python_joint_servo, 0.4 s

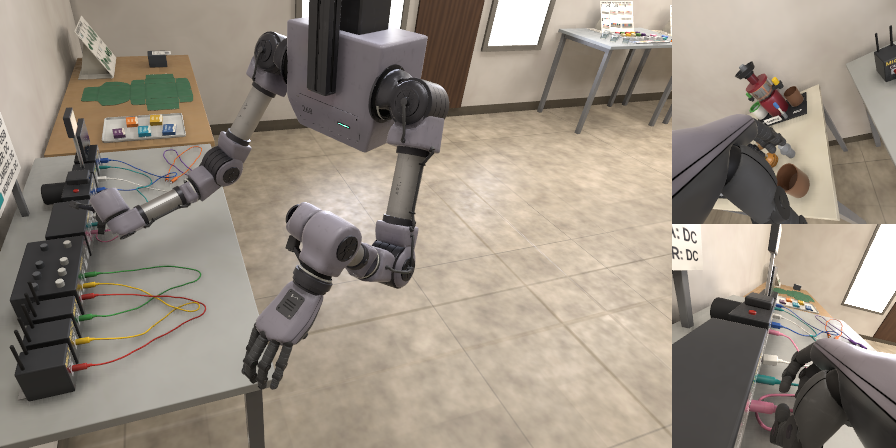R joints 22 12 57 -36 -92 137, 473 -526 52, 21 -33 -92, -68 -73 11, 4, tips 16 32 109, 22 60 110, 5 43 74, -11 40 66, -27 38 60. L joints 19 13 118 13 -99 6, 521 322 263, 0 0 -100, -100 0 0, 96, tips 15 12 123, 26 -106 124, 5 -106 125, -16 -106 122, -40 -102 103. Torso joints 585. Base. Camera 863 721 897, -62 -53 -57, -68 73 6
right.servo_j([0.380, 0.204, 0.994, -0.620, -1.602, 2.391])
right.gripper.move(0.004)
right.move_thumb(0.016, 0.032, 0.109)
right.move_index(0.022, 0.060, 0.110)
right.move_middle(0.005, 0.043, 0.074)
right.move_ring(-0.011, 0.040, 0.066)
right.move_little(-0.027, 0.038, 0.060)
left.servo_j([0.332, 0.230, 2.061, 0.222, -1.735, 0.109])
left.gripper.move(0.096)
left.move_thumb(0.015, 0.012, 0.123)
left.move_index(0.026, -0.106, 0.124)
left.move_middle(0.005, -0.106, 0.125)
left.move_ring(-0.016, -0.106, 0.122)
left.move_little(-0.040, -0.102, 0.103)
torso.move(0.585)
base.move(0.000, 0.000, 0.000)

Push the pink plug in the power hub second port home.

right.servo_j([0.392, 0.200, 0.944, -0.623, -1.578, 2.418])
right.gripper.move(0.005)
right.move_ring(-0.011, 0.040, 0.065)
left.move_index(0.026, -0.105, 0.124)
